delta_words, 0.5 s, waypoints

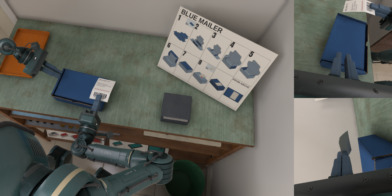R -185 859 374, 22 0 98, 0 100 0, 0. L -372 874 494, 73 66 -19, -22 -5 -98, 10. Base. Camera 984, 1 92 40, 100 -1 0

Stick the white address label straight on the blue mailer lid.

R left 66 down 8 away 24 cw 1 open 1 L right 28 down 2 away 11 tipaway 4 cw 1 tipleft 9 close 10 B500500500
